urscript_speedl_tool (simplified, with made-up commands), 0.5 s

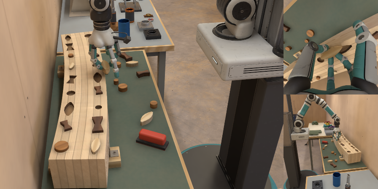R -140 639 1161, 1 100 1, -97 1 -25, 28, tips 0 -22 146, 89 -29 145, 13 18 146, -12 18 146, -91 -29 145. Base. Camera 826, 0 56 83, 100 0 0

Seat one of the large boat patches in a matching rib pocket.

speedl(in_tool([0.049, 0.064, 0.008, -0.01, 0.00, 0.14]), a=5)
rq_move(234)
set_thumb([0.000, 0.000, 0.000])
set_index([0.000, 0.000, 0.000])
set_middle([0.000, 0.000, 0.000])
set_ring([0.000, 0.000, 0.000])
set_little([0.000, 0.000, 0.000])
set_base([0.000, 0.000, 0.000])
